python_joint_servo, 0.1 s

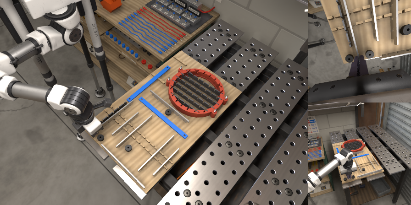R joints 76 100 -79 113 -75 95 -61, 661 -133 60, -1 3 -100, 99 16 0, 4. Torso joints 639. Base. Camera 1077 -176 859, -41 32 -85, 60 80 1
arm.servo_j([1.322, 1.746, -1.381, 1.965, -1.309, 1.664, -1.060])
arm.gripper.move(0.004)
torso.move(0.639)
base.move(0.000, 0.000, 0.000)

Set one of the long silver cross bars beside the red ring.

arm.servo_j([1.325, 1.744, -1.373, 1.961, -1.297, 1.668, -1.064])
arm.gripper.move(0.000)
torso.move(0.640)
